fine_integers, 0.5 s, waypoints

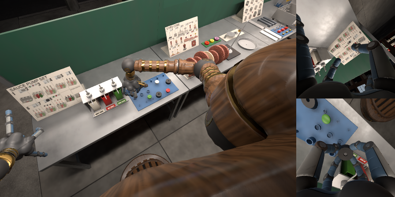R 627 -193 956, 0 0 -100, 11 99 0, 45, tips 0 -31 179, 32 0 178, 0 33 179, -33 0 178. L 570 440 1082, 75 2 -66, -3 100 0, 57, tips 0 39 179, 146 0 158, 0 -38 179, -145 0 158. Base. Camera 95 -31 1772, 45 -25 -86, -48 -88 0
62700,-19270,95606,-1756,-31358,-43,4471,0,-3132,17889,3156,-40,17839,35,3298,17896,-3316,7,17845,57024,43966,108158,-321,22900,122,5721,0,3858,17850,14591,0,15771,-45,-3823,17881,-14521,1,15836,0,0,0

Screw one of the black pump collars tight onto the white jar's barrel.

65231,-13128,99880,2881,-31284,-5,3028,0,-2058,17404,1788,-42,17176,34,1589,17134,-1917,-12,17221,57014,43930,108181,-300,22859,137,5769,0,3878,17859,14590,0,15790,-44,-3855,17892,-14649,1,15788,-8,-26,-5
